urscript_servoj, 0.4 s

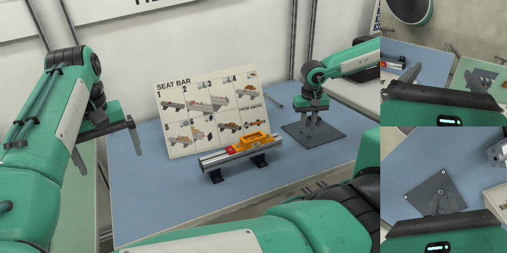R joints 103 35 -111 104 -83 74 -88, 570 -147 927, 1 1 -100, 44 90 1, 22. L joints 10 111 7 105 115 -101 17, 419 533 1179, 0 0 -100, 0 100 0, 110. Torso joints 605. Base. Camera -79 482 1520, 81 -23 -54, -36 -92 -15
servoj([1.8002, 0.6164, -1.9444, 1.8146, -1.4488, 1.2860, -1.5394]) # right
rq_move(203) # right
servoj([0.1773, 1.9375, 0.1246, 1.8400, 2.0100, -1.7550, 0.3009]) # left
rq_move(0) # left
set_torso([0.605])
set_base([0.000, 0.000, 0.0000])

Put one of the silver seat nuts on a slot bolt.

servoj([1.7895, 0.6413, -1.9500, 1.8202, -1.4647, 1.2808, -1.6216]) # right
set_base([0.000, 0.000, 0.0003])
